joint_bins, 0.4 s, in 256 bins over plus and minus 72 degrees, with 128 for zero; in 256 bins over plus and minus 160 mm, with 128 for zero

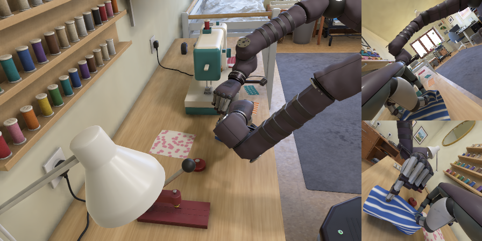R joints 17 55 34 75 19 30 -90, 734 -31 94, 24 35 -90, 34 84 42, 0, tips 15 36 139, 16 50 140, 7 37 65, -9 36 57, -23 35 52. L joints -8 61 -22 77 -112 -85 42, 647 -10 102, -10 -57 -82, 14 80 -58, 0, tips 15 -32 141, 15 -46 142, 7 -37 66, -9 -36 58, -23 -35 52. Torso joints 461. Camera 677 841 674, 20 -81 -55, -98 -19 -8

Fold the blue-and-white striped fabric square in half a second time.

134 129 130 129 128 129 123 0 128 128 128 128 128 128 128 128 128 128 128 128 128 128 128 126 131 130 130 130 132 126 0 128 128 128 128 128 128 128 128 128 128 128 128 128 128 128 128
